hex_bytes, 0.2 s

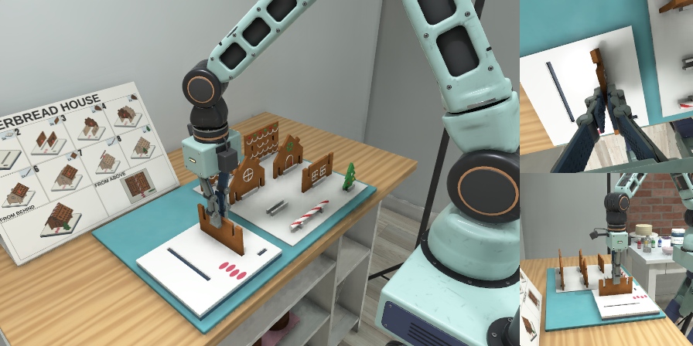R -92 484 643, 0 100 1, 68 -1 74, 6. Base. Camera 579, -1 51 86, 100 2 0

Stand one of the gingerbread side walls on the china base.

8027FD7FC800800800FFF800800800
